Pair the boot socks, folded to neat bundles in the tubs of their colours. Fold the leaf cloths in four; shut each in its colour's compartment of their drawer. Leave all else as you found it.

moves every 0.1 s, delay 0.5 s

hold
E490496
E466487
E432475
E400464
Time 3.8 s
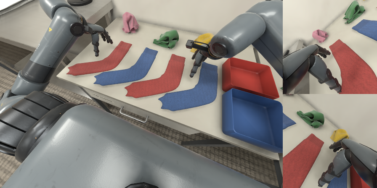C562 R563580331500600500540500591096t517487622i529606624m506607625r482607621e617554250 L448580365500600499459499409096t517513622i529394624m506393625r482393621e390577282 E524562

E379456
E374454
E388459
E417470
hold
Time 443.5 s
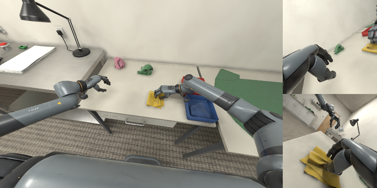C552 R533641353455589507412455513023t517527623i525567624m506567625r487540567e606576274 L441613354536589528460542418031t516477624i526430625m506429625r485429621e372556246 E506552

R515496497500500497500i500501500m500501500
R514495497499500496500i500501500
R512495497499500497500m500501500
R510496498500499498500i500501500
R508497498500499498500
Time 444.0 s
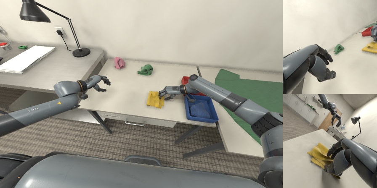C552 R542642351460591506410460513028t517525623i526569624m506569625r487540567e609574271 L441613354536589528460542418031t516477624i526430625m506429625r485429621e372556246 E506552

R504498499
hold
hold
R500499500500502500500 L508502500500503501500i500501500m500501500r500501500
R501499500500503500500 L518505500500506502500t500498500i500502500m500503500r500503500
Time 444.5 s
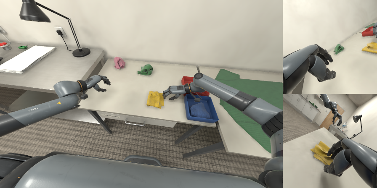C552 R549639350465593506407464513030t517524623i526570624m506570625r487540567e612570270 L441613354536589528460542418031t516477624i526430625m506429625r485429621e372556246 E506552

R502498500499505500500 L526507501499510503500t501494499m500501500
R502496500499506500500 L531509500499512504500t500497500m500502500
R503495500500506500500 L532509501499513504500t500496499i500502499r500502500
R503494500500506500500 L533509500499513504500t501489498i499507499m500504499r500503500
R503493500500506501500 L532508501499513504500t500501500i500501500m500501500
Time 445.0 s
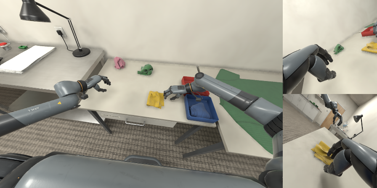C552 R550639350466594506407466514030t517524623i526571624m506571625r487540567e613569269 L443613354536589527459542419031t516477624i526430625m506429625r485429621e373556247 E506552

R503492500500506501500 L533509500499513504500t501493498i500504499m500503499r500503500
R504491501500506500500 L533509500499513504500t499503501i500499501m500501500
R504490501500506500500 L533510499499513504500t500499500i500501500r500503500
R504490501500506500500 L530509499499513504500t501489497i500506499m500503499
R504490501500505500500 L529508499499512504500t500499501i500503501m500504501r500503500
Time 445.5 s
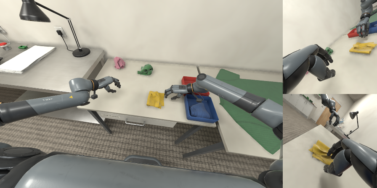C552 R551636350467594509409466524030t517524623i526571624m506571625r487540567e616566266 L459618354535592518440537429020t517470623i525434624m506433624r486433621e375551263 E506552

R504490501500505500500 L529508500499512504500i500502501
R505489501500506500500 L529510499499512505500t499504501i500499500m500499500r500502500
R506488501500508500500e506484493 L528508501501514506500t501490497i499506498m500503498
R506487500500511500500 L531510499501516506500t500501500i500501500m500501500r500501500
R505485501500513500500 L532507499502517506500t501495499i500504499m500503500r500501500
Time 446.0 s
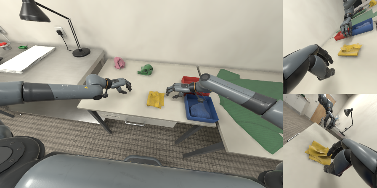C552 R553632350468594512412466534030t517524623i526571624m506571625r487540567e619562262 L476624353532594508422531446013t517466622i525437624m506435624r486437621e385542284 E506552

R506483501500513500500 L533508498502517505500t499504502i500499501m500501501r500501500
R507481501500513500500 L533508498502517505500t500501500m500499500r500501500e547498518
R507480502500513500500 L532508498502517505500t499504501i500497501m500500501e541504514
R506481503500513500500 L527509499502516505500t500499500i500501500m500501500r500501500e535509511
R507482503500512500500 L522511499502515504500t501491498i500505498m500504499e531510508
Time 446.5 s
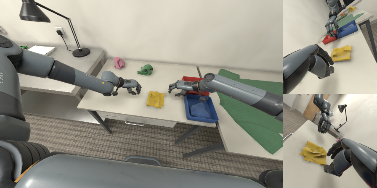C552 R556626351470594517418466546030t517524623i526571624m506571625r487540567e622555258 L492629353524597501408523468004t517461622i525442624m506439624r486440621e409527305 E506552

R506482503501511500500 L518511499501513504500t500501501i500501500m500502500e526511506
R504485502500509500500e501489493 L512510499501509503500t500498500i500502500m500502500e517511504
R501488500500507501500e503503490 L508511499501507501500t499505501i500498501m500500501e510512503
R503490501500507501500e504512488 L505512499500505500500e505515503
R504490503500507500500 L504513499500503500500e502517503
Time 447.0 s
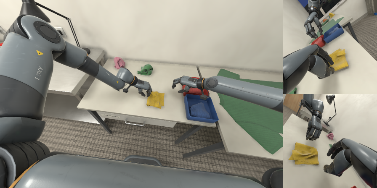C552 R560616352475594523432466565030t517524623i526571624m506571625r487540567e624542254 L509634352514599499401514499008t517464623i525441625m506440625r486441621e433526314 E506552

R503492503500505500500 L503512499500502500500e499516502
R501495501501503500500 L501506500e498509501
L499502500e499502500
R500500500 Le499500500
hold
